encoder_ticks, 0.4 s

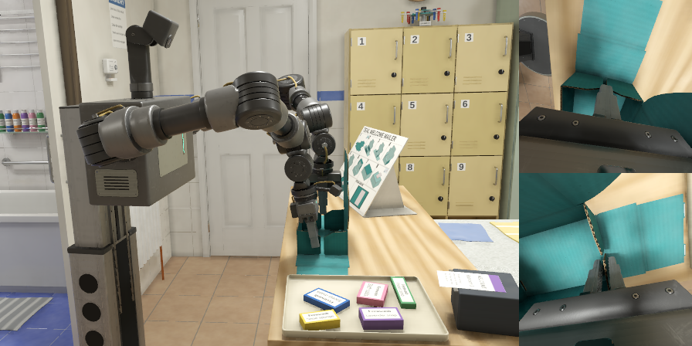R joints 105 5 -119 98 -61 1 -1, 542 -62 41, 19 1 -98, 4 -100 0, 13. L joints 105 17 -114 94 -69 12 80, 548 149 68, 1 0 -100, 100 6 1, 0. Torso joints 754. Base. Camera 644 -1244 472, -20 96 -20, 98 20 -3
3245,2109,696,3157,1356,2055,2037,13,3243,2242,747,3114,1260,2190,2955,0,754,0,0,2048

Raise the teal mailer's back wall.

3241,2106,694,3158,1358,2044,2041,40,3234,2240,743,3108,1264,2190,2950,0,754,0,0,2048
